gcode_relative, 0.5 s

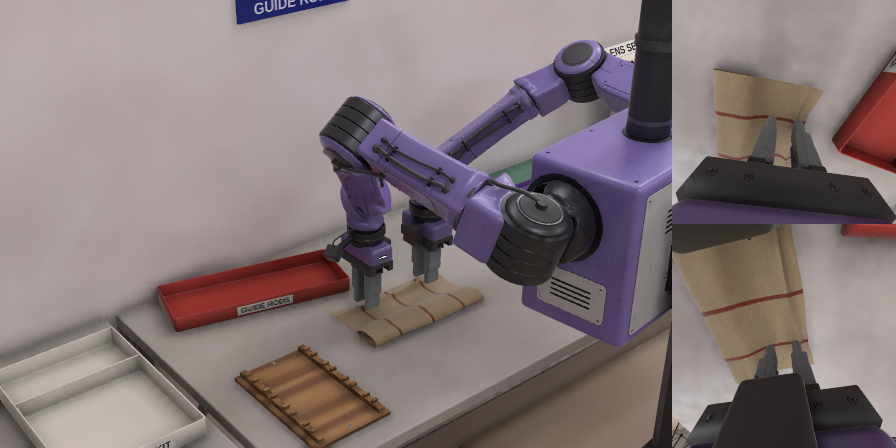R 502 -61 839, 0 0 -100, 99 -14 0, 23. L 522 82 837, 0 0 -100, 99 -14 0, 23. Base. Camera -582 1209 1815, 64 -61 -46, -70 -72 -2

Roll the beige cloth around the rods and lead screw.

T1 G91 G1 X-29.4 Y3.3 Z-6.8 A0.0 B0.0 C0.0 S27.0
T2 G91 G1 X-29.8 Y4.1 Z-5.7 A-0.1 B-0.1 C0.0 S23.1
